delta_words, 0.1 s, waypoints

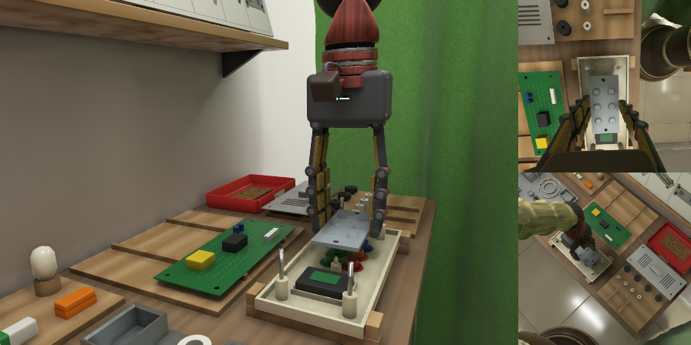R 108 164 448, 1 100 0, 88 -1 -47, 55. Camera 1056, -1 22 97, 100 3 0

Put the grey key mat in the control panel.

R right 1 down 6 away 1 tipaway 0 close 3
